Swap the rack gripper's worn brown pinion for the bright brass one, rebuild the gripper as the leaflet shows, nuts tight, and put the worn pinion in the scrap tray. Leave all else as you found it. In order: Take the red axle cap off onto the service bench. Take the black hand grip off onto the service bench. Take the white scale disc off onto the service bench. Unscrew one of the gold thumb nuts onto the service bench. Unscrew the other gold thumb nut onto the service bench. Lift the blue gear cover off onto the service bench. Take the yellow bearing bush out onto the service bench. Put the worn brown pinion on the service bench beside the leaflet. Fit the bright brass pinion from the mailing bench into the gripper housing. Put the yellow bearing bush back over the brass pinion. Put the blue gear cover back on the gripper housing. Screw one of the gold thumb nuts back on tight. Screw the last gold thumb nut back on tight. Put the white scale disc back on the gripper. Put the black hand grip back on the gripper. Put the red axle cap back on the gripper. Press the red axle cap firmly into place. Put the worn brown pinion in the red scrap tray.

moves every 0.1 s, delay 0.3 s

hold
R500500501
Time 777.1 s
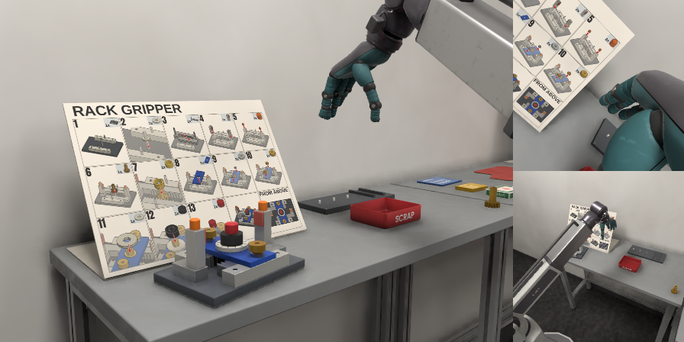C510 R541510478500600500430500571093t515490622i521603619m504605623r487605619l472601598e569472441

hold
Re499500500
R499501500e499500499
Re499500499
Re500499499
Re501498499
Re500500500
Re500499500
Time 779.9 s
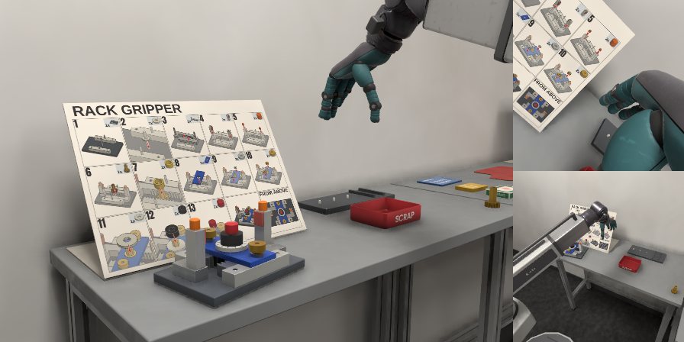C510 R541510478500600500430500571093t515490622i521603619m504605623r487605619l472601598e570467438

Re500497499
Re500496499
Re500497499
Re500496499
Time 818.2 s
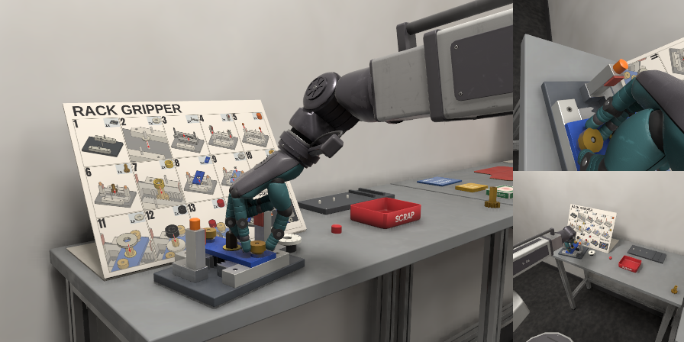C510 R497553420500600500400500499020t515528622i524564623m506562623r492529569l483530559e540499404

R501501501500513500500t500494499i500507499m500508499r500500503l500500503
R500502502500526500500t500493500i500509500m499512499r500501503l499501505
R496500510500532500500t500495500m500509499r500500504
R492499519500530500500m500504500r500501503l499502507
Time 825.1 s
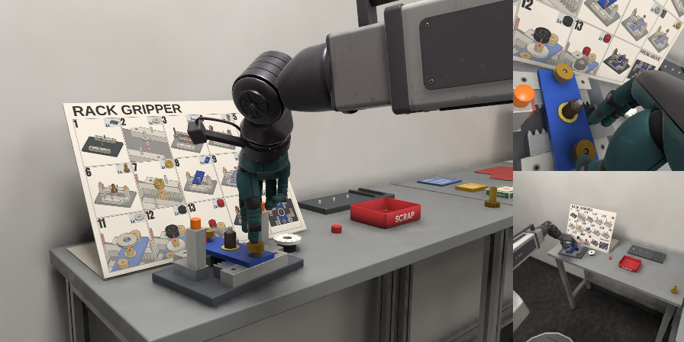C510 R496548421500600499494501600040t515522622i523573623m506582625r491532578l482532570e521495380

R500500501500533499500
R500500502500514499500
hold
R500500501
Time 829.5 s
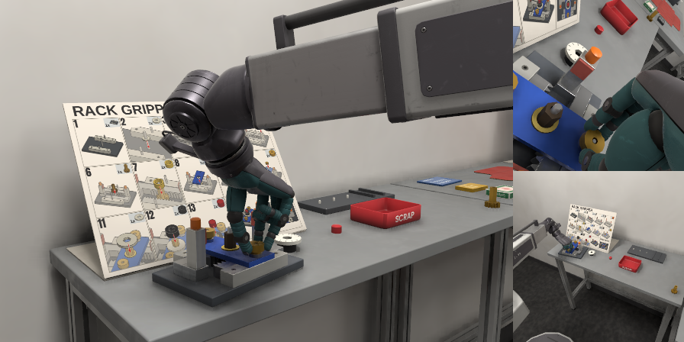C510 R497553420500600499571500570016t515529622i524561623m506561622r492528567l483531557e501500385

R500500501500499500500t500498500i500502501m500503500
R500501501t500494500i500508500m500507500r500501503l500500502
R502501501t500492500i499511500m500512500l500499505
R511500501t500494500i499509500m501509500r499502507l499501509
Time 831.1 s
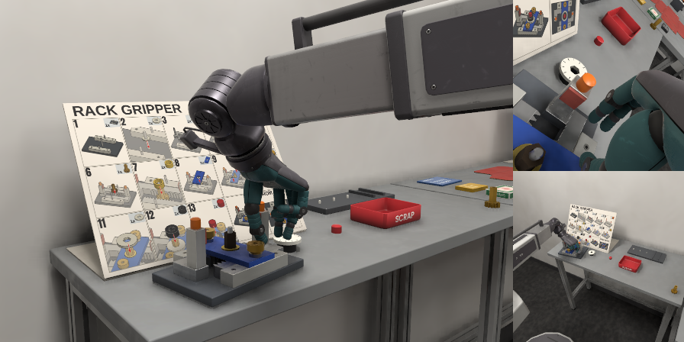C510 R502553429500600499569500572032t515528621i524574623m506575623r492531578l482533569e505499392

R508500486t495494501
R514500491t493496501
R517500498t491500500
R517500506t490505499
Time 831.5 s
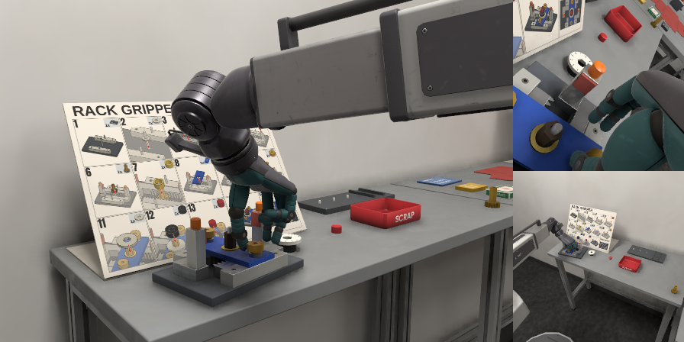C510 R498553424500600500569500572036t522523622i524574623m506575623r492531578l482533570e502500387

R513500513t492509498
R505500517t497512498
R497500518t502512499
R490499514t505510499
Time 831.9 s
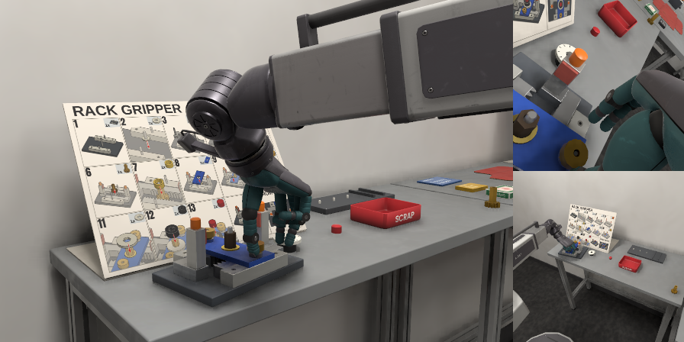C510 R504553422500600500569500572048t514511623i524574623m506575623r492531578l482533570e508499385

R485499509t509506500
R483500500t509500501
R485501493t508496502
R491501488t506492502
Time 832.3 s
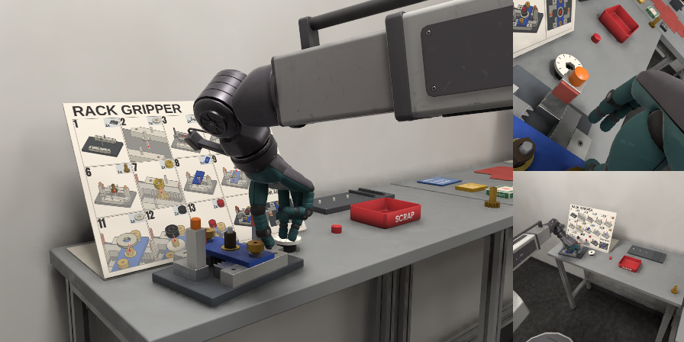C510 R504553428500600499569500572034t507526620i524574623m506575623r492531578l482533570e507499391

R497502485t502487503
R504502485t498484503
R511501488t492482503
R516501494t488485503
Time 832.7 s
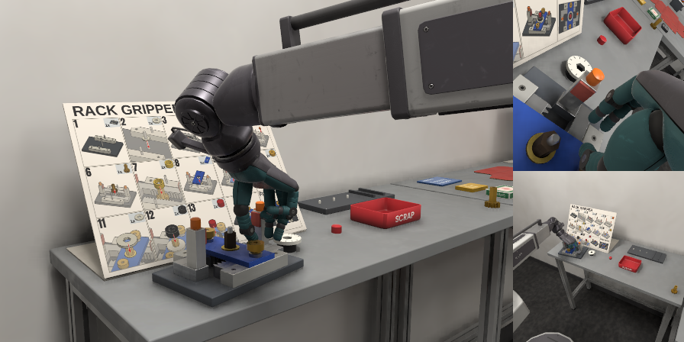C510 R499553426500600500569500572026t520534619i524574623m506575623r492531578l482533570e503499389

R518501502t486494501
R514500510t488502500
R508500515t492507499
R499500517t497510498
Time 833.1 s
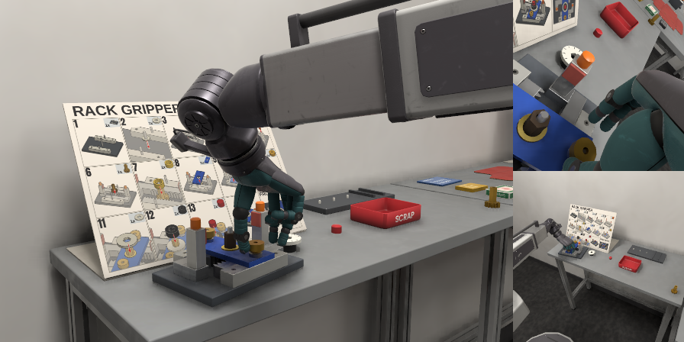C510 R501553421500600500569500572045t525515622i524574623m506575623r492531578l482533570e506499385

R493499516t502511499
R487499511t508512499
R484500505t515510500
R483501498t518504501
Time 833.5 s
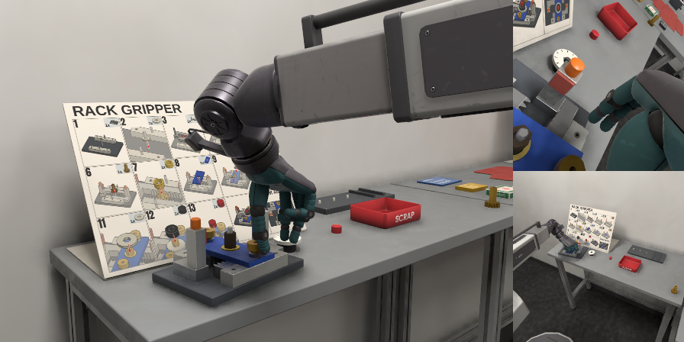C510 R505553424500600499569500572049t506510623i524574623m506575623r492531578l482533570e508499389

R486502491t517495503
R493502486t513488504
R499502485t507483505
R501502489t499480505
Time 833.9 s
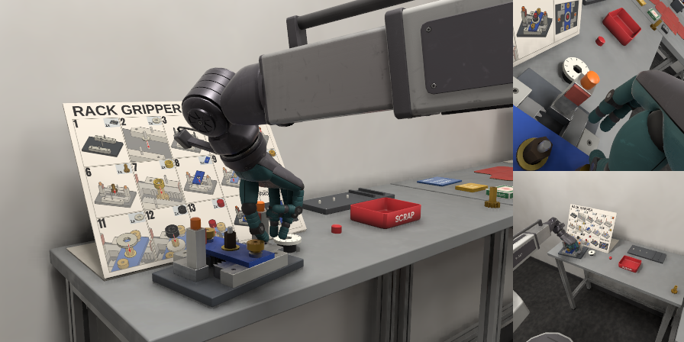C510 R500552427500600499569500573025t510535618i524574623m506575623r492531578l482533570e504499390

Rt496481504
Rt491488501
R501500501t492500500
Rt493506499
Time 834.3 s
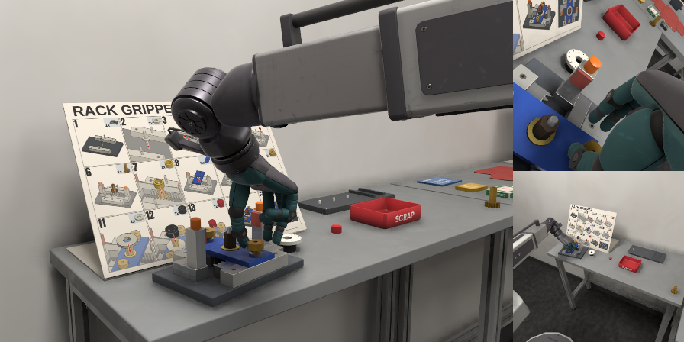C510 R499553422500600500569500572036t527524622i524574623m506575623r492531578l482533570e503499386

hold
R504500500t499505499
R510500499t499505499
R515499500t498506499
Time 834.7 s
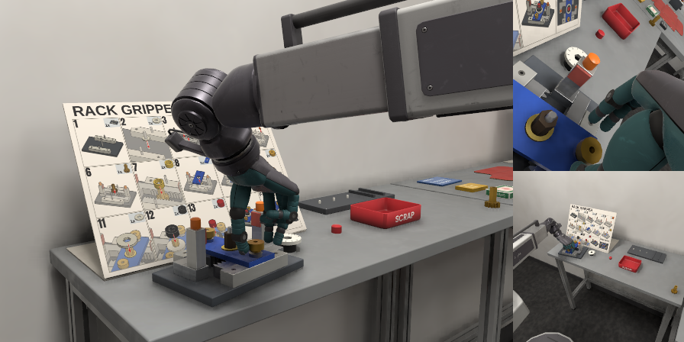C510 R499553422500600500569500572043t516516623i524574623m506575623r492531578l482533570e503499386

R516499505t498508499
R513500511t499509499
R508500516t501510499
R500500517t504510499
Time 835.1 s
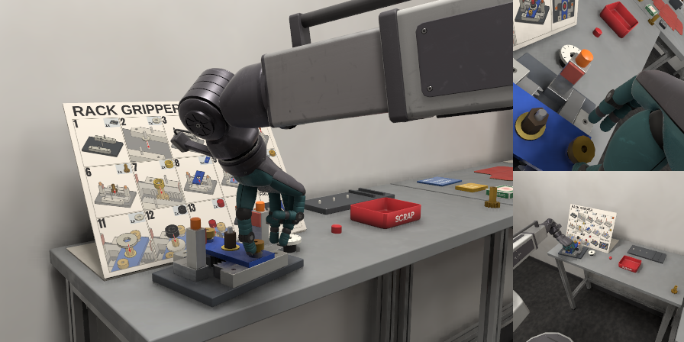C510 R502553421500600500569500572044t515515622i524574623m506575623r492531578l482533570e506499385

R493500515t506508499
R488501510t508504500
R485501505t507499501
R485501498t506495501
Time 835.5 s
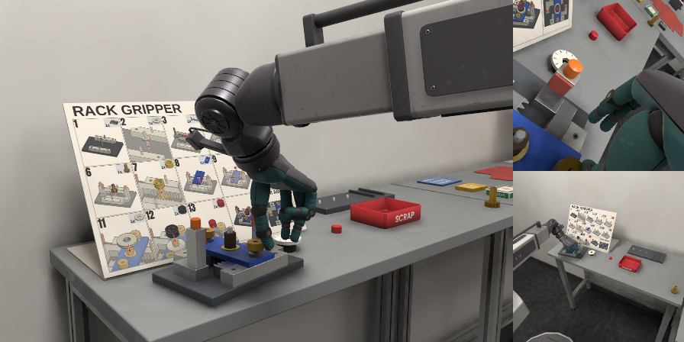C510 R505553425500600499569500572036t509523621i524574623m506575623r492531578l482533570e509499389

R487500492t504492502
R492500487t502490502
R499501485t498488502
R506501486t495487502
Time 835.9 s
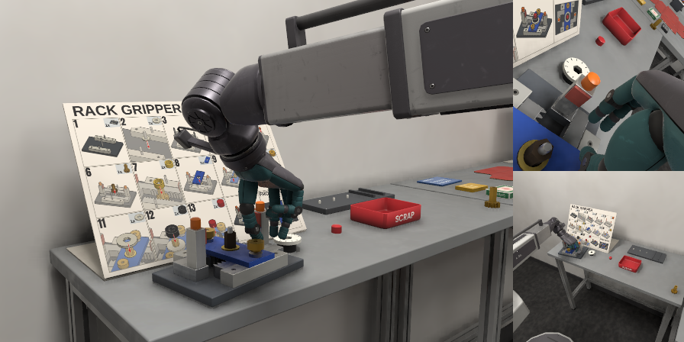C510 R501553428500600499569500572028t516531620i524574623m506575623r492531578l482533570e504499391

R513500490t491489502
R516500497t490494501
R516500504t490501500
R512501511t493505499
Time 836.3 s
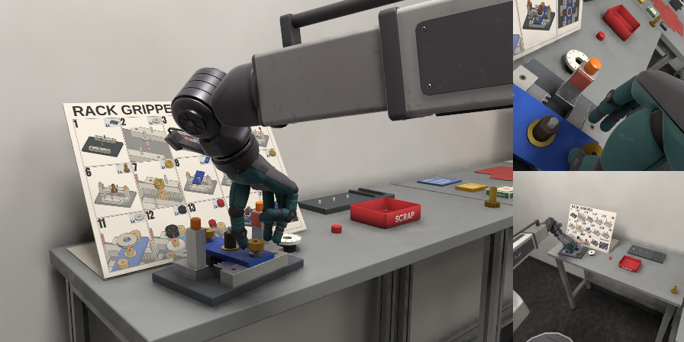C510 R499553423500600500569500572035t525524621i524574623m506575623r492531578l482533570e503499386

R507501515t497507499
R500500516t501508499
R493499515t505508499
R488500511t509508500
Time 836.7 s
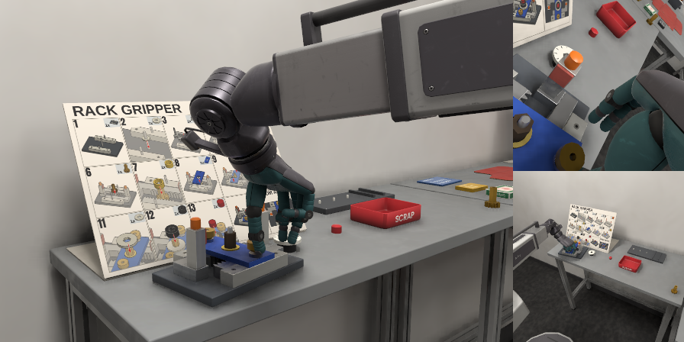C510 R505553423500600500569500572047t511513623i524574623m506575623r492531578l482533570e508499386

R484501505t512504500
R484502498t512499501
R486502491t510493502
R492502487t506489503
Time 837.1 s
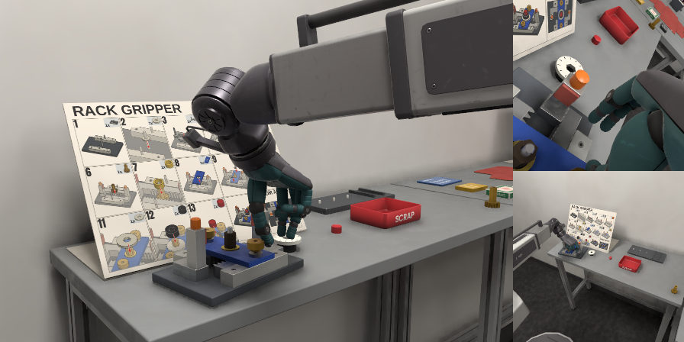C510 R504552428500600499569500573034t506525620i524574623m506575623r492531578l482533570e507499391

R499502485t502487503
R506501486t497487503
R512500490t494489502
R515500496t492495501
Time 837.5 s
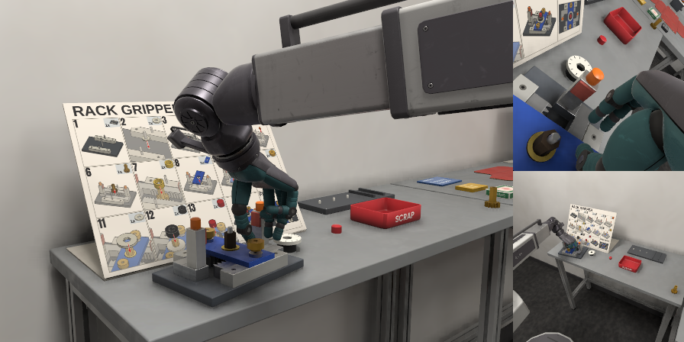C510 R499552425500600500569500572030t522530620i524574623m506575623r492531578l482533570e502499389

R516500504t491502500
R512500511t493506499
R506500515t497508499
R499500516t501509499
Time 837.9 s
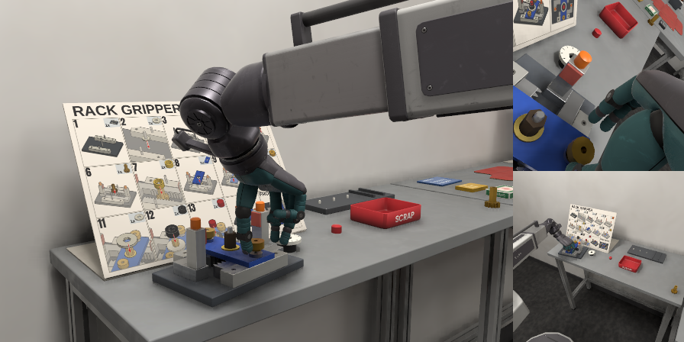C510 R502553421500600500569500572048t519511623i524574623m506575623r492531578l482533570e506499385

R494500515t505508500
R489500510t507506500
R485500503t507501500
R485501496
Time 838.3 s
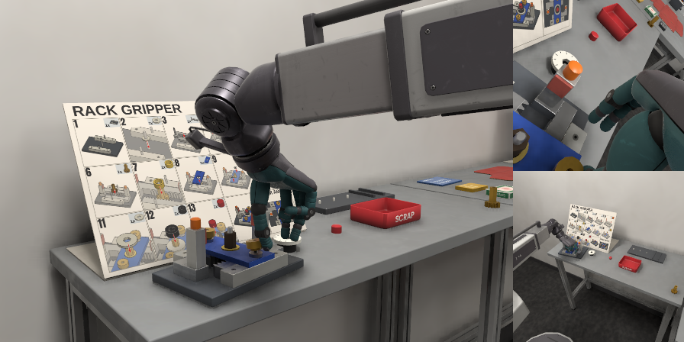C510 R505552426500600499569500572041t508518622i524574623m506575623r492531578l482533570e509499389

R488501491t502495501
R494501487t499493501
R501500485t497493501
R504500489t497496501
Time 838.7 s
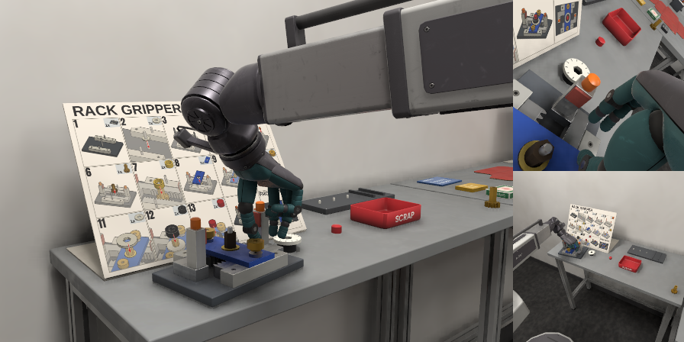C510 R500552428500600500569500572032t518528621i524574623m506575623r492531578l482533570e504499391

R504500495t495499500
Rt496502500
Rt497503500
Rt498504500
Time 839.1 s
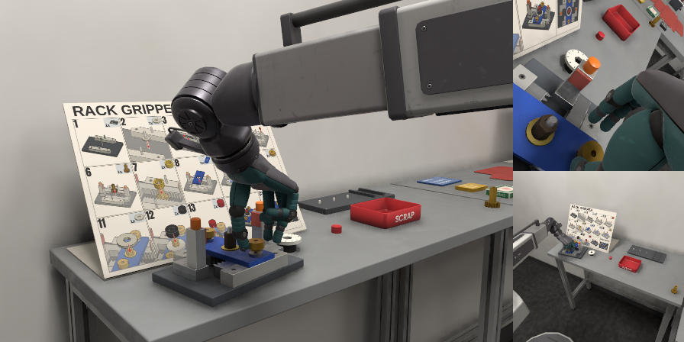C510 R499552423500600500569500572041t519519622i524574623m506575623r492531578l482533570e503499386

Rt500505499
Rt501506499
Rt501506499
R498500499500499500500t502503500i500494500m500497500
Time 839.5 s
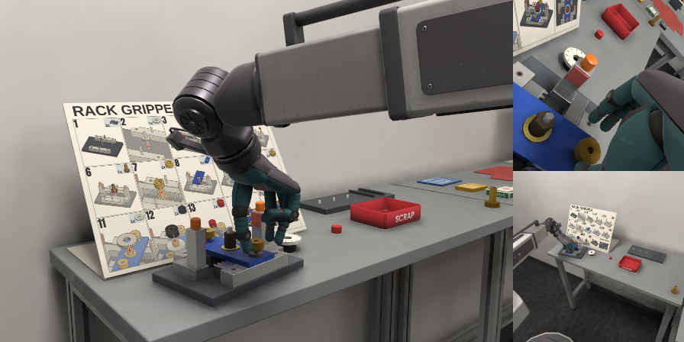C510 R499552422500600500569500572042t514517623i524574623m506575623r492531578l482533570e503499386

R494500495t502502500i500492500m500495500
R493500495i500492500
R496500497500499500500i500492499m500495500
R499500500i500492499m501495500
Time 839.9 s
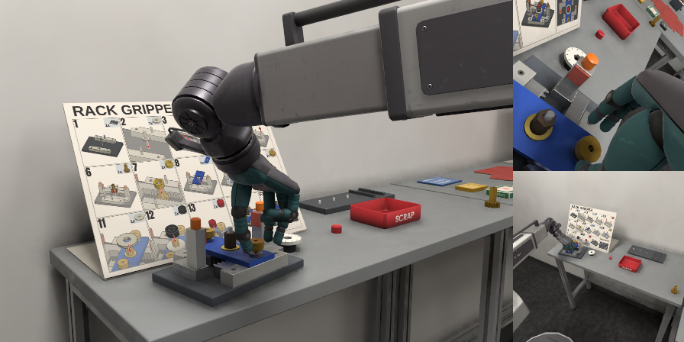C510 R499552421500600500569500573038t514519622i524571623m506573623r492531578l482533570e503499385

R500500501500499500500m501495500
R500500501500498500500i500501500m500495500
R500500501500496500500m500495500
R500500501500490501500m500495500
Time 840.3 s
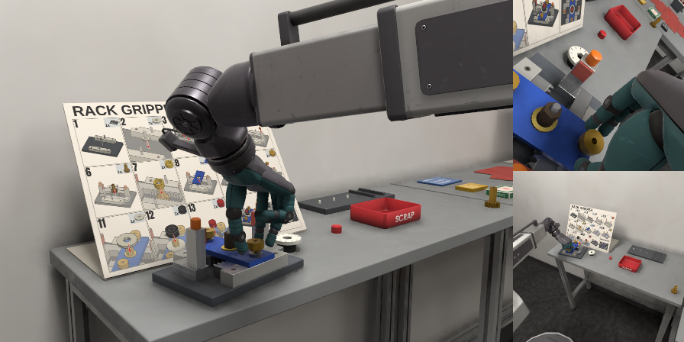C510 R497552420500600500568500573030t515520622i524562623m506567623r492531578l482533570e502499384

R500500501500479501500t500504499i499498499m500499499
R500500500500472500500t500509498i499495499m500497498r500500499l501500500
R500500500500469500500t501514496i499492498m499495497r500499496l501499497
R500500500500469500500t501517496i499490498m499492497l502499496
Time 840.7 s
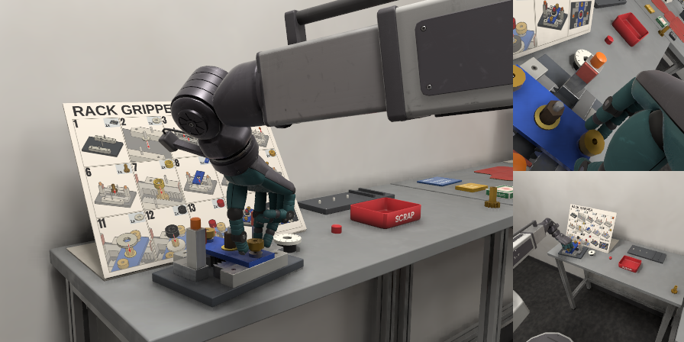C510 R497552420500600500559500581028t515520622i524563623m507563623r492531578l482533570e503499383

R500500500500469501500t501513497r500499496
R500500501500469501500m500492497r500499496l502500496
R501501501500469501500t501513496i498490497m500491497r500499496l501499496
R500500501500476500500r500499496l501499496
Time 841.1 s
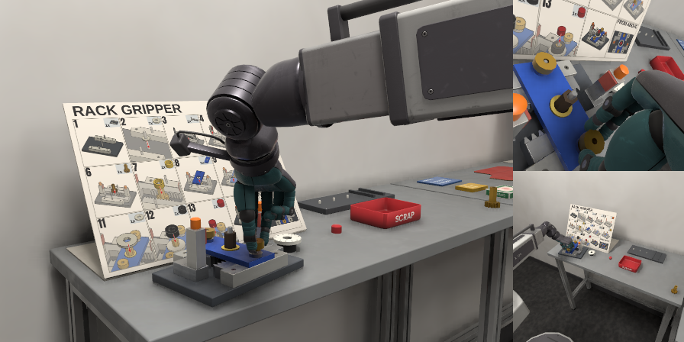C510 R497552420501600500519500598018t515529620i524561623m506561622r492530575l483532567e514498378

R501499501500487500500r500499496l500499496
R500498501r500499496
R501497500t501514496r500499496l500500497
R501495501r500499496
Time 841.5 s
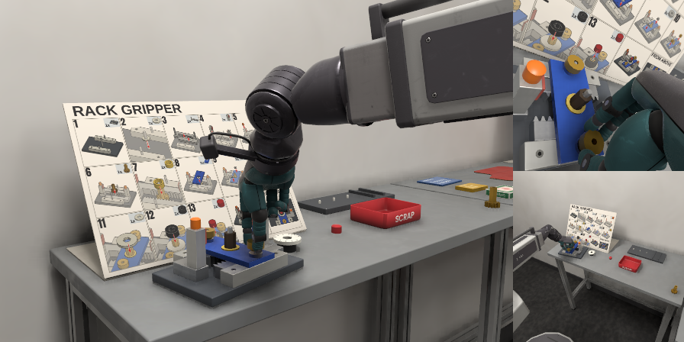C510 R497552420501600500484500599017t515528621i524560622m506561622r492529571l484531562e525498378

R500493501
R500492501
R500493501r500501498l501501499
R500494502
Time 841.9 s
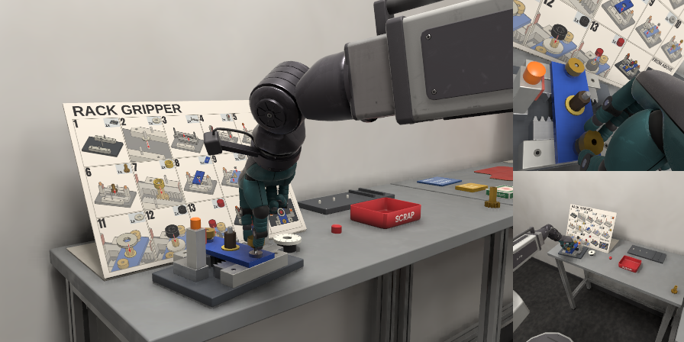C510 R497551420500600500480500598017t515528621i524560622m506560622r492528567l483530558e526497379

hold
Rr499501498
hold
hold
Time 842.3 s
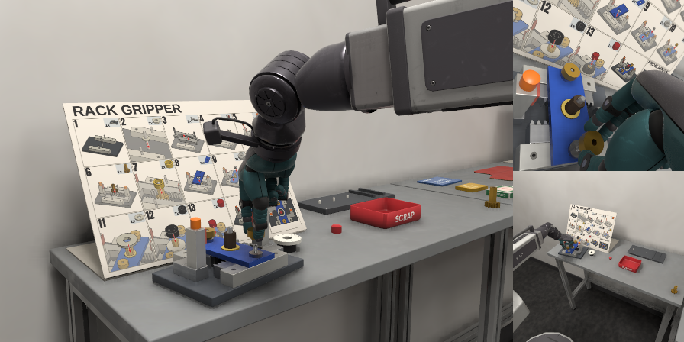C510 R497548420500600500480500598017t515528621i524560622m506560622r492528565l484531557e526495379

R506498506500504500500
R513497512500508500500
R524501521499514500500
R533508528499519499500
R539512534500523499500
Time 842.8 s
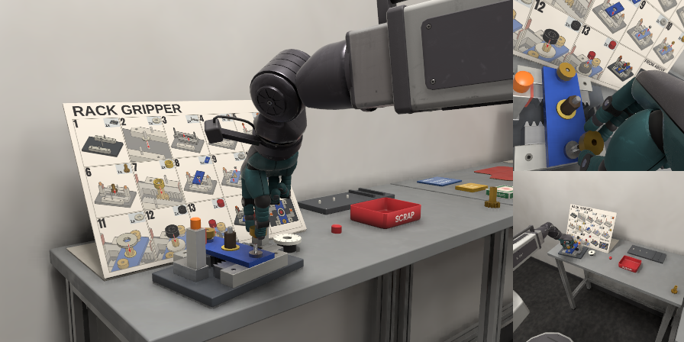C510 R499547421500600500484500599017t515528621i524560622m506560622r492529565l483531556e526494379

R541513536500525499500
R542513537500525498500
R542514537500525498500
R542514538500526499500
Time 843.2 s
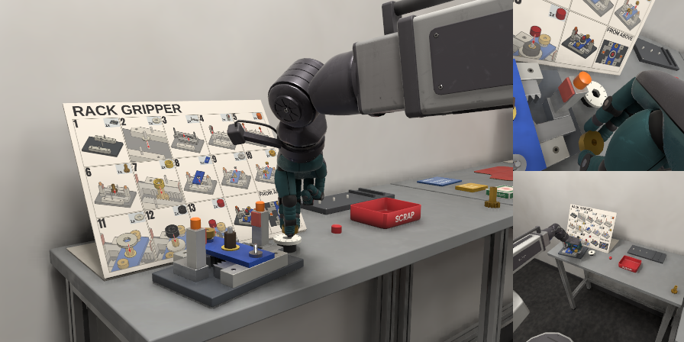C510 R512551433500600499512501599017t515528621i524560622m506560622r492529565l483531556e530496387

R541513537500525499500
R537512535500523498500
R531513530499520498500
R521515520499514499500
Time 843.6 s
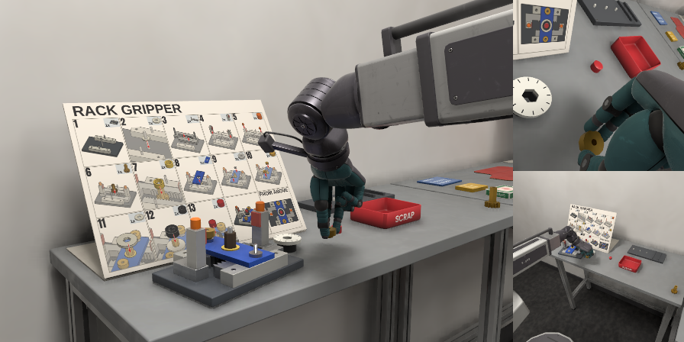C510 R530556448500600498546502589017t515528621i524560622m506560622r492529565l483531556e535501402

R511516511500507499500
R504513504
R500509501500501499500
R499505500
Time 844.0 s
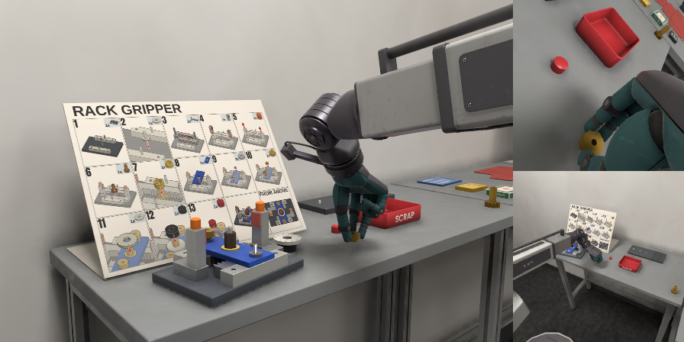C510 R541562459501600496567502575017t515528621i524560622m506560622r492529565l483531556e539505417

hold
hold
R500500501
Rt500511497i498494499m500495498
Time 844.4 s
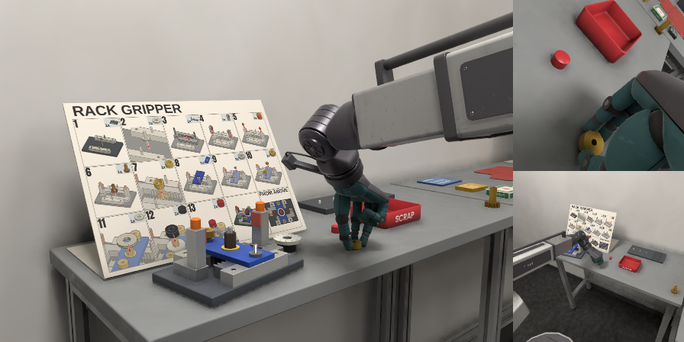C510 R542565459502600496568501574017t515528621i524560622m506560622r492529565l483531556e538509418

Rt500504499i499498499m500498499r500500499
R499500500500499500500t500499500i501500500m500501500r500500499l499500500
Ri501500500r499500500l499500500
Rt500499500i500501500m500501500r499500500l501500500
R500500501i499501500m500501500r500501500l501500500
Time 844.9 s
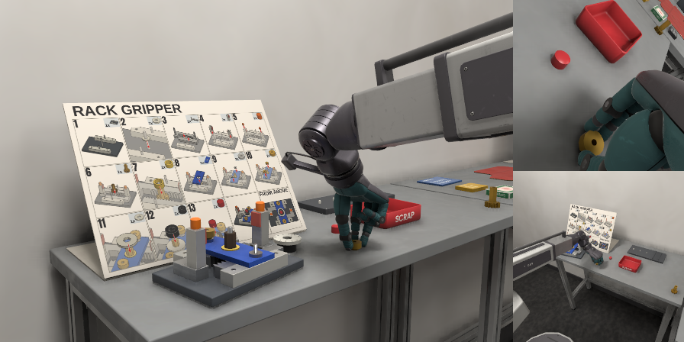C510 R542565459502600496568501574018t515527621i524560622m506561623r492529565l483531556e538509418

R500498501t500497500i500504500m500503500r501500500
R500488501t500493500i500510500m500510500r500500503l500499504
R498476500499499500500t500494500i500510500m500511500r500501505l500500508
R489465497500494500500t500497500m500507500r499501506l500500506
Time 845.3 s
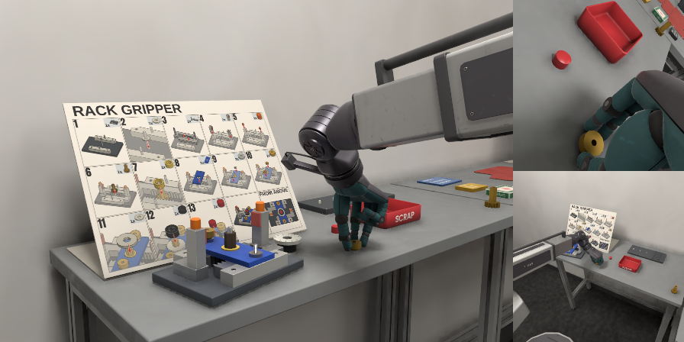C510 R542565459502600496567501574022t515525622i524562623m506562623r492529565l483531556e538509418

R479460495501488501500t500501500l500501508
R469462491501481501500t500502500i500501500r500501503l499501505
R461468487500475500500r500501503l499501505
R455475486500471500500r500501503
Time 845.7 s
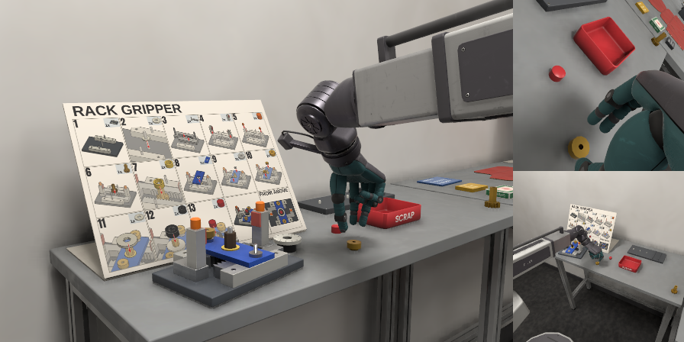C510 R539554458502600497563501578037t515520622i524572623m506573623r492530571l483531562e538502417

R453481486500470501500i499501500r500501503
R451485485500469502500l501501502
R450489483500468502500r500500502
R449491482500467502500l500500502
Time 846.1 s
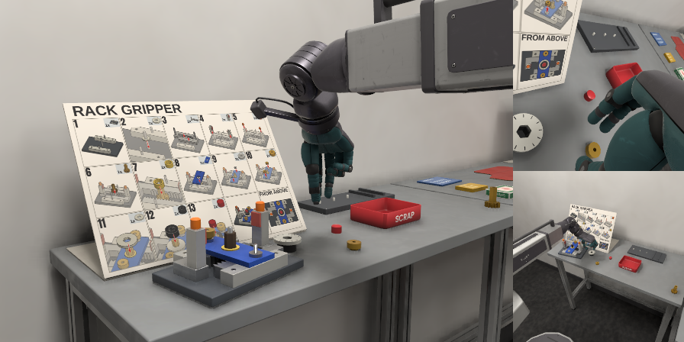C510 R522541453503600498531501595036t515522622i524572623m506573623r491531575l481532567e532490408

R449493482500467502500
R449498483500467502500
R450504484500468502500l500500501
R456513487500472502500
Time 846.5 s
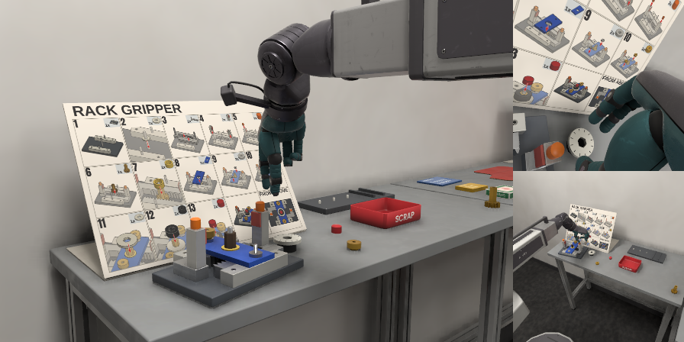C510 R501536445503600499485501599036t515522622i523573623m506573623r492531578l482532569e526486402

R465521489499477502500
R477526493499484502500
R488526498499492502500
R496517500
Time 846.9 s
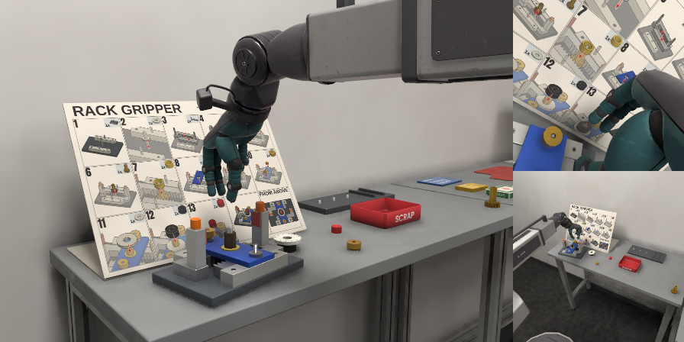C510 R482539439502600500446501584036t515522622i523573623m506573623r491531578l481532570e519487400

R500507501500499501500
hold
R500500501
hold
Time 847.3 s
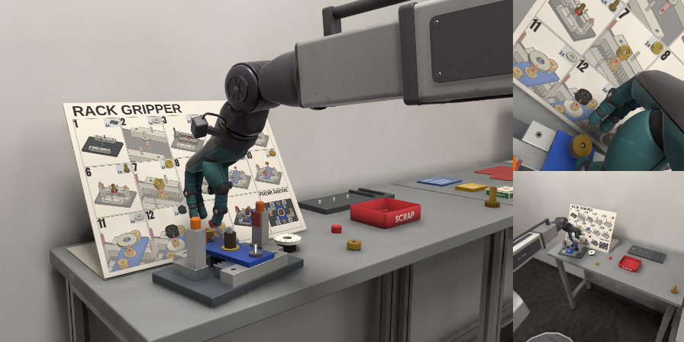C510 R477548437500600500437500577036t515522622i523573623m506573623r491531578l481532570e516494402

hold
R500507501t500503500i500498500m500498500
R499514501i501500500l501500500
R499515501t501508499i500497500m500496499r500499497l501500498
R500512500t500501500i500499500m500499500r500500499l501500501
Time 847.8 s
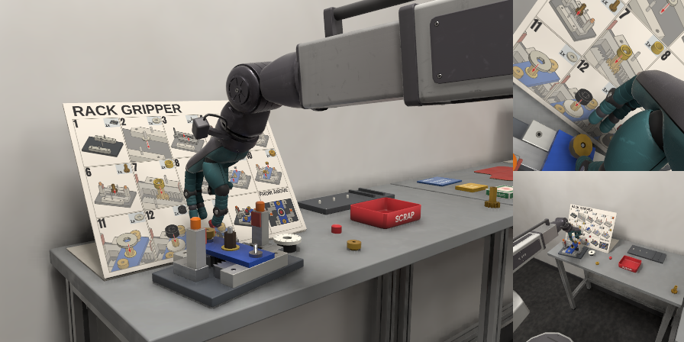C510 R477548437500600500436500577036t515522622i523573623m506573623r491531578l481532570e516495402

R500506500t500503500i500498500m500498500l500500501
R500502501t499498501m500501501r500500501
Rl500501501
hold
